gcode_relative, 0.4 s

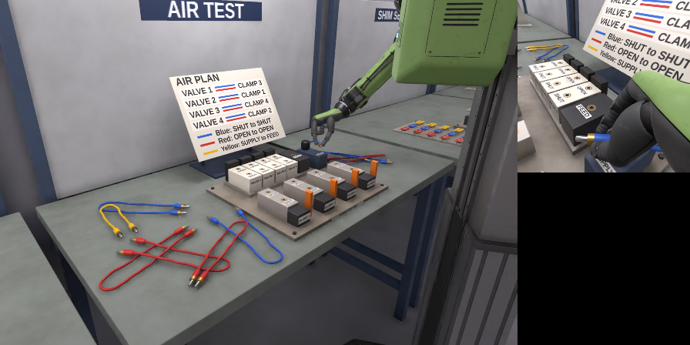R 304 -426 964, 9 52 -85, 99 7 14, 4, tips 15 31 124, 16 54 125, 6 45 63, -10 43 57. Base. Camera 217 802 1361, 22 -89 -39, -97 -25 0

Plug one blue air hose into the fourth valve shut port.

G91 G1 X0.4 Y0.6 Z3.4 A-1.9 B-1.4 C4.0 S0.0
